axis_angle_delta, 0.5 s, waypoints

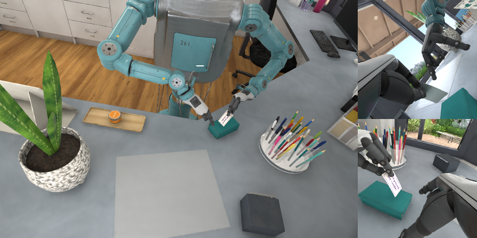R 398 87 103, -28 42 -86, 82 57 0, 71, tips 15 -12 123, 15 105 124, 6 43 74. L 388 199 121, 57 -37 -74, -52 54 -67, 0, tips 15 -43 124, 16 -53 125, 6 -45 63. Base. Camera 1053 -88 773, -67 6 -74, -5 99 12

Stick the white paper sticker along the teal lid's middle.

right position: -0.4 0.4 -0.3; gripper: 7.2; thumb: 0.0 0.1 0.0; index: 0.0 0.1 0.0; middle: 0.0 0.0 -0.1
left position: -0.5 0.0 -2.2; rotation: 0.01 -0.05 -1.00 0.5; thumb: 0.1 -1.0 -0.3; index: 0.2 1.0 -0.4; middle: 0.0 0.0 0.1
base: 0.0 0.0 0.0
